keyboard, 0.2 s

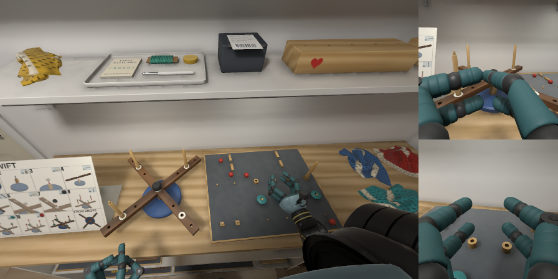R 269 594 363, -26 0 97, 97 0 26, 36, tips 19 -26 131, 19 26 131, -19 26 131, -19 -26 131. L -233 532 110, 3 -16 99, 100 0 -3, 0, tips 1 0 133, 19 -13 105, -19 -13 106, -19 13 105. Base. Head -24 46. Camera 725, 0 72 70, 100 0 0

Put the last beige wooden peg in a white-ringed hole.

R> d34 f4 w4 e3
